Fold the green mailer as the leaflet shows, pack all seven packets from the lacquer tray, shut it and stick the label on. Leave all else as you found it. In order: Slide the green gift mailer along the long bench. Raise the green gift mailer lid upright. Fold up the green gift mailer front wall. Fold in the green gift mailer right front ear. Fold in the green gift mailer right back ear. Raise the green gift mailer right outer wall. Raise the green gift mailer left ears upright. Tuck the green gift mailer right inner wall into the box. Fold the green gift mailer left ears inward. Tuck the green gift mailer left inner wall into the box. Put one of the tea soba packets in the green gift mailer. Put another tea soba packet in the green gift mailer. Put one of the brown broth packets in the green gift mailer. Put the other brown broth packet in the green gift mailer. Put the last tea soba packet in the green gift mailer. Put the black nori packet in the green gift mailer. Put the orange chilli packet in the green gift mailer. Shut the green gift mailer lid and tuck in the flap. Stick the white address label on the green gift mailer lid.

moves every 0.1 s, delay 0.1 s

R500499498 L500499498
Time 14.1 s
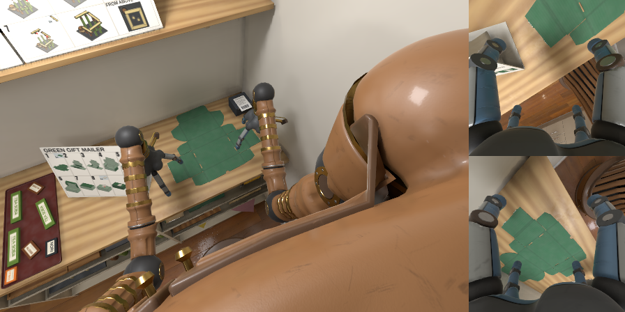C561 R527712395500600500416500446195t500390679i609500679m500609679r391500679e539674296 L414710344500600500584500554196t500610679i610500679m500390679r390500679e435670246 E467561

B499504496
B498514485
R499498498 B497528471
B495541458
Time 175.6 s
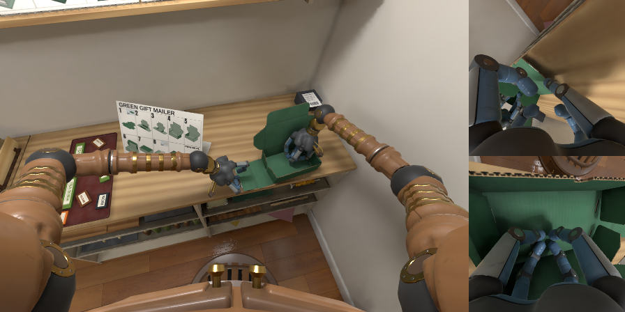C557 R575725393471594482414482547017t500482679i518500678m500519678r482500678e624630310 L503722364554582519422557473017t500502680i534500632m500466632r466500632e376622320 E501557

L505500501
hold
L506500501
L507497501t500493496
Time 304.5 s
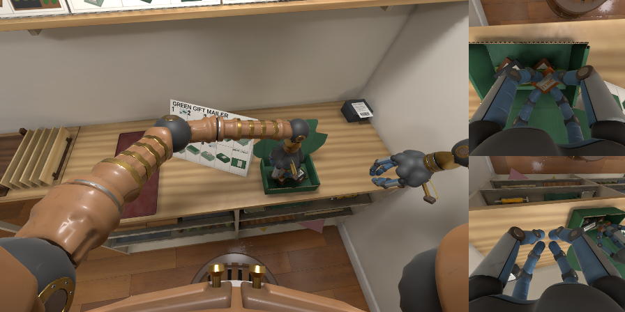C557 R641683343472593522426464558018t500481679i518500678m500519678r481500679e656614222 L553710364499600499435498424041t500529677i525501677m501468677r475501677e452617344 E501557

L496509501
hold
hold
hold
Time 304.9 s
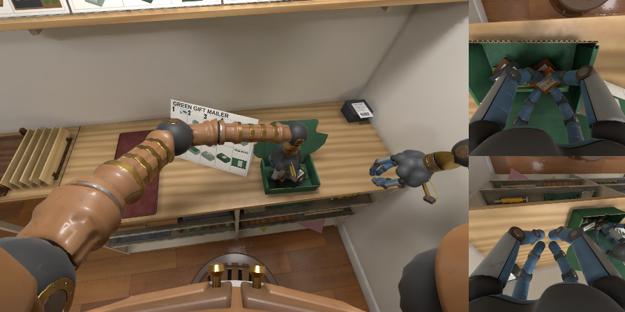C557 R641683343472593522426464557018t500481679i518500678m500519678r481500679e656614222 L553713365500600500435500424041t500529677i525501677m501468677r475501677e454620343 E501557

hold
hold
hold
L497498500
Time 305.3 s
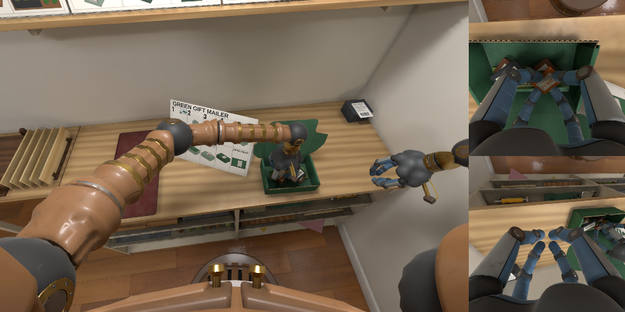C557 R641683343472593522426464557018t500481679i518500678m500519678r481500679e656614222 L553713365500600500435500424041t500529677i525501677m501468677r475501677e453620343 E501557

hold
L498499499
hold
hold
Lt500485492i478499487m499525487r523499486
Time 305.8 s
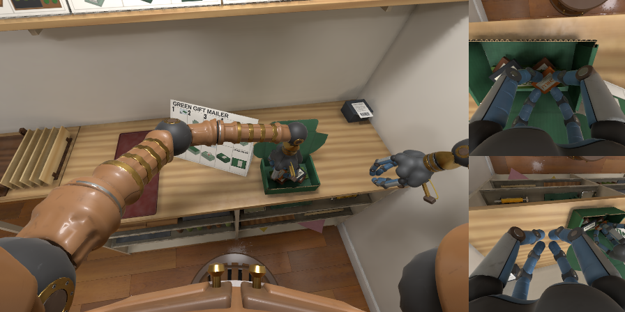C557 R641683343472593522426464557018t500481679i518500678m500519678r481500679e656614222 L553713365500600500435500424041t500529677i525501677m500468677r475501677e453620343 E501557

Lt500498497i494499495m499509494r506499495
Lt500515501i517499501m499489500r483499501
Lt500521502i526499502m500480501r473499502
Lt500522503i527500504m500478504r472500504
Lt500511501i515500502m500487502r485500502
Lt500503500r495500500
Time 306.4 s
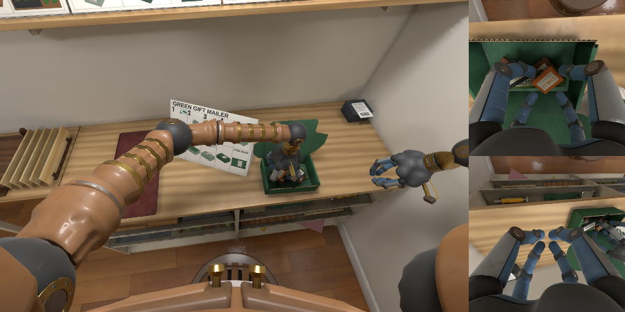C557 R641683343472593522426464557018t500481679i518500678m500519678r481500679e656614222 L553713365500600500435500424077t500549678i547500678m500453678r453500679e453620343 E501557

Li501500500m500499500
hold
hold
L499494499
L499485500
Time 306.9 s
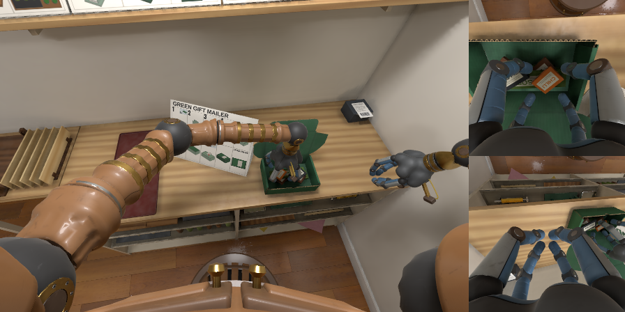C557 R641683343472593522426464557018t500481679i518500678m500519678r481500679e656614222 L553713365500600500435500424084t500552679i552500679m500448679r448500679e453620343 E501557

L497475496501500500500e497489507
L493467487501500499500e488488508
L482465481502500498500e474492507
L467467478505501496500e456497504
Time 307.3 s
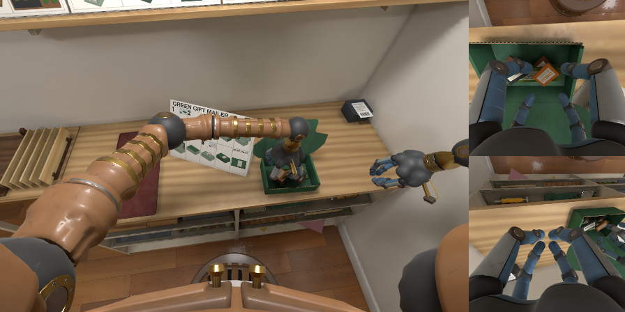C557 R641683343472593522426464557018t500481679i518500678m500519678r481500679e656614222 L549699361502600503435503424084t500552679i552500679m500448679r448500679e444615346 E501557

L457470476506501495500e444500500
L452471476506500494500e441499497
L449471478507500494500e439497493
L461479484505500496500e455497493
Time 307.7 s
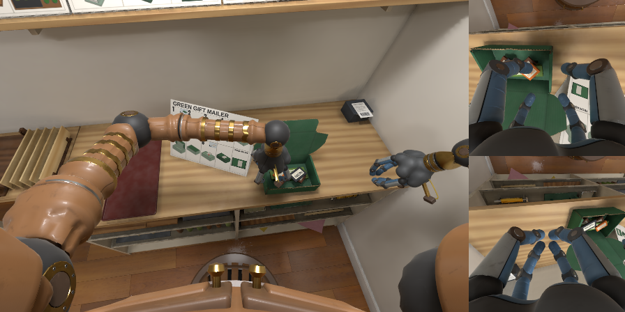C557 R641683343472593522426464557018t500481679i518500678m500519678r481500679e656614222 L530686352512598514436518425084t500552679i552500679m500448679r448500679e418615345 E501557

L482491492
hold
hold
hold
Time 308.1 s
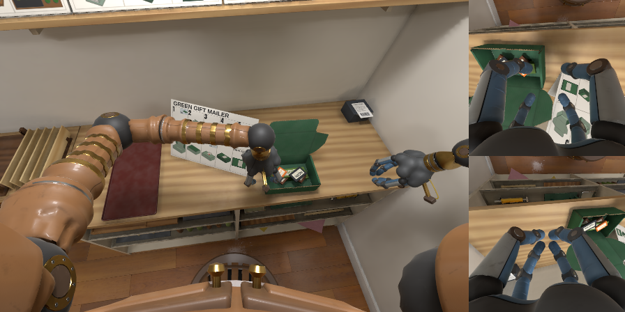C557 R642683343472593522426464557018t500481679i518500678m500519678r481500679e657614223 L526684350513598515436520426084t500552679i552500679m500448679r448500679e413614344 E501557

hold
hold
L497499498
hold
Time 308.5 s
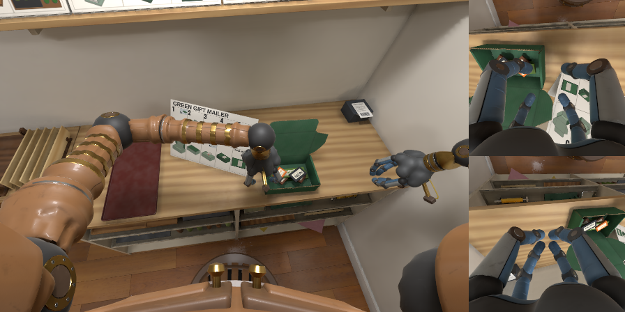C557 R641683343472593522426464557018t500481679i518500678m500519678r481500679e657614222 L526684350512598515436519426084t500552679i552500679m500448679r448500679e413614344 E501557

hold
hold
R498499500 L499499499
R497499500 L497499500 B499499500
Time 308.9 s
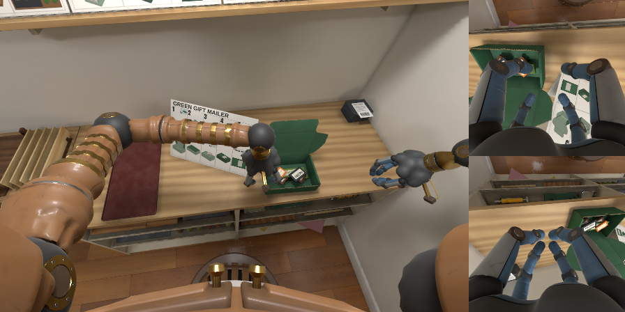C557 R641683343472593522426464557018t500481679i518500678m500519678r481500679e656614223 L526684350512598515436519426084t500552679i552500679m500448679r448500679e413614344 E501557

R496498501 L496499501 B498498499
R495498502 L495499502 B497497499
R494499504 L494499502 B497496499
R493499505 L493499503 B496495499
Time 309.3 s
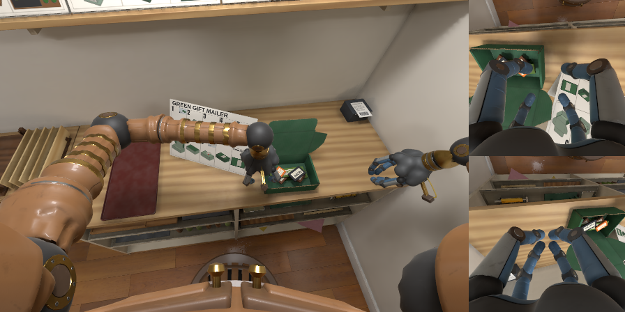C557 R639683345472593522426464557018t500481679i518500678m500519678r481500679e657615224 L524684351512598515436519426084t500552679i552500679m500448679r448500679e411614344 E501557

R492499506500499500500 L492500505 B495494498
R491499507 L490500506 B494493498
R490499508 L489499506501499500500 B493493497
R489499509 L489499506 B493492497
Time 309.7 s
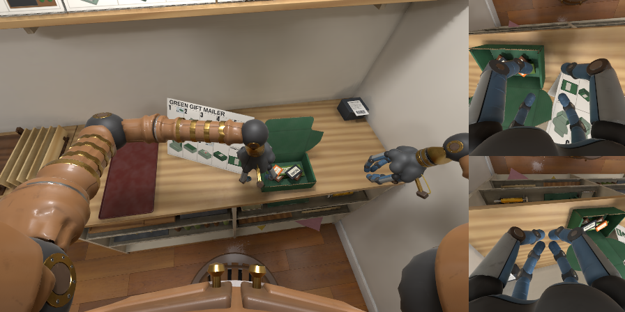C557 R637683347472593522426464557018t500481679i518500678m500519678r481500679e657615227 L521684354512598515436519425084t500552679i552500679m500448679r448500679e408614343 E501557

R487498509 L487499507 B492491497
R486499510500499500500 L486499508500499500500 B492491497
R486499511 L486499508 B491490497
R485499512 L485499509e489495498 B491489497
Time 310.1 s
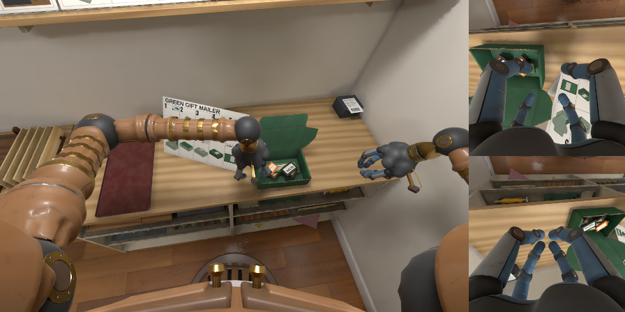C557 R632683352471593521425464556018t500481679i518500678m500519678r481500679e657616233 L516684357512598516437520425084t500552679i552500679m500448679r448500679e403613342 E501557

R484499513501499500500 L485500509e489495498 B490489496
R485499513 L485499510500499500500e488496497 B490489496
R484499512 L483499510e488496497 B489488496
R483498513500499500500 L482499510500499500500 B489488496
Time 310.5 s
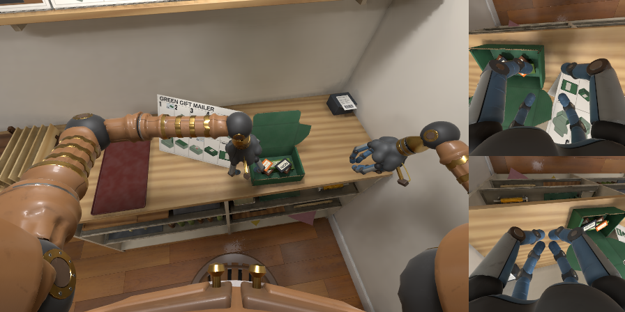C557 R624683359471593522425464555018t500481679i518500678m500519678r481500679e657617240 L509684363512598516438520424084t500552679i552500679m500448679r448500679e397611340 E501557

R482498514 L483499510500499500500 B489488496
R482499514 L483499511500499500500 B489487496
R483499514e500499520 L483500511500499500500 B489487496
R484499513500499500500 L483499510 B489487496
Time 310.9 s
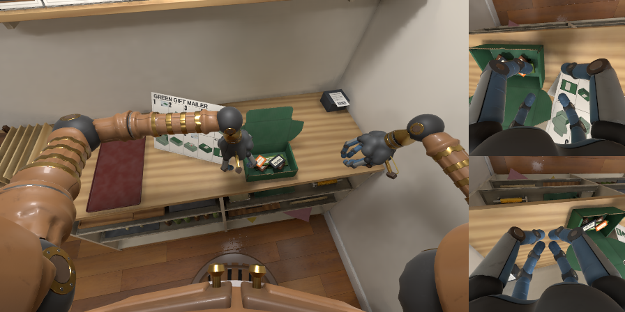C557 R617683366471593521424464555018t500481679i518500678m500519678r481500679e657618248 L502684368512598515439520423084t500552679i552500679m500448679r448500679e391610337 E501557

R483499513 L482499510500499500500 B489488496
R482499513501499500500 L482499510 B489488496
R482498513 L483499509e490494497 B489488496
R483498512 L483499509500499500500 B489488496
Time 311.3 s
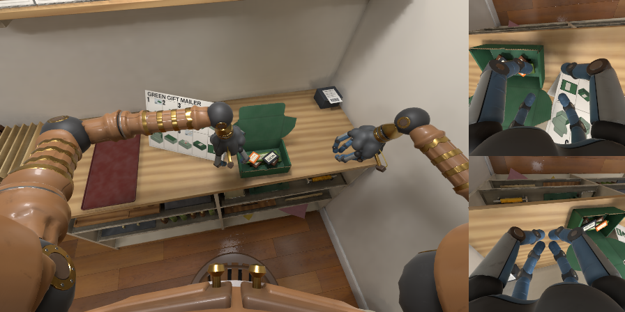C557 R610683372471593521423464553018t500481679i518500678m500519678r481500679e656618256 L495684372512598515440519423084t500552679i552500679m500448679r448500679e386608335 E501557

R484499512500499500500 L484499509 B490489496
R485499511 L485500509500499500500 B490489496
R485499511 L485500509 B491489497
R486499510 L486499507 B491490497
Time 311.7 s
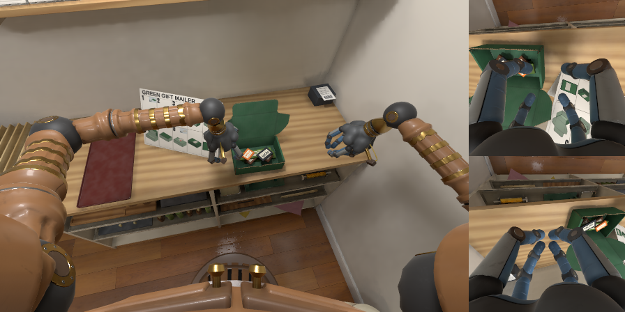C557 R604683377470593520423464553018t500481679i518500678m500519678r481500679e655619263 L488684377511598515441519422084t500552679i552500679m500448679r448500679e381607333 E501557

R487499509501499499500 L487499506501499500500 B492491497
R487499508 L487499506 B492492497
R487498507500499500500 L488499505 B493492497
R489499507 L490499505e497496500 B494493498
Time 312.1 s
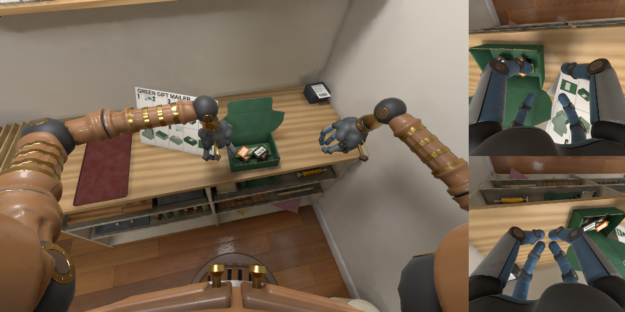C557 R599683381471593520422464552018t500481679i518500678m500519678r481500679e653619268 L484684380511598516441520421084t500552679i552500679m500448679r448500679e378607332 E501557

R492499506 L491500505500499500500e497496500 B495494498
R492499505 L492500504 B495495498
R493499504 L493499503 B496496498
R494499502 L494499501 B497496499
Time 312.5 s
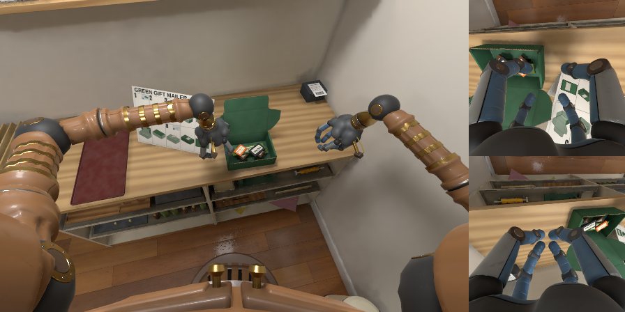C557 R596683384470593520422464552018t500481679i518500678m500519678r481500679e652619272 L480684382511598516442520421084t500552679i552500679m500448679r448500679e376606330 E501557

R495498501 L495499500 B498497499
R497498501 L497499500
hold
hold
